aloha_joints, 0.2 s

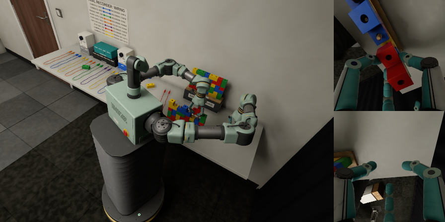R joints 104 50 -106 83 -113 104 -73, 550 -363 189, 0 1 -100, -32 -95 -1, 60, tips 0 -38 147, 33 19 147, -33 19 147. L joints 96 -5 -87 86 -126 115 70, 445 -124 208, 7 1 -100, 95 29 7, 34, tips 0 30 147, 17 -15 144, -17 -15 144. Torso joints 410. Base. Camera -380 -626 1069, 53 50 -69, 75 -66 10
[1.683, -0.089, -1.511, 1.497, -2.198, 2.005, 1.220, 0.24, 0.000, 0.030, 0.147, 0.017, -0.015, 0.144, -0.017, -0.015, 0.144, 1.820, 0.876, -1.845, 1.441, -1.973, 1.821, -1.282, 0.42, 0.000, -0.038, 0.147, 0.033, 0.019, 0.147, -0.033, 0.019, 0.147, 0.410, 0.000, 0.000, 0.000]

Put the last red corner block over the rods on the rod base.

[1.612, -0.087, -1.520, 1.512, -2.261, 1.993, 1.236, 0.14, 0.000, 0.016, 0.142, 0.013, -0.008, 0.142, -0.014, -0.007, 0.141, 1.816, 0.877, -1.844, 1.442, -1.974, 1.817, -1.279, 0.42, 0.000, -0.037, 0.146, 0.033, 0.019, 0.146, -0.033, 0.019, 0.147, 0.412, 0.000, 0.000, 0.000]
